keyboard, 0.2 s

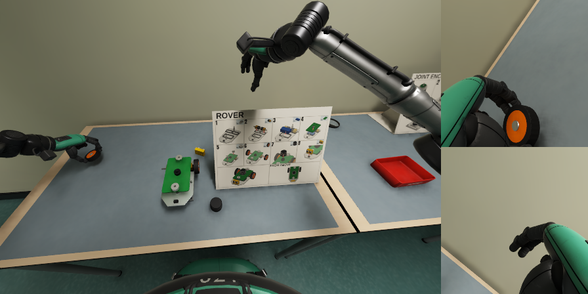R 95 197 490, -8 94 34, -24 -35 91, 66, tips 15 6 124, 24 87 126, 6 87 125, -10 40 66, -21 39 59. L -559 490 410, -2 99 12, -39 11 -92, 49, tips 15 -15 124, 24 -79 125, 6 -80 125, -10 -43 56, -22 -42 51. Base. Head -2 42. Camera 1343, 0 73 68, 100 0 0

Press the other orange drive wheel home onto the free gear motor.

L> d48 f1 s9 q3 l14 x15
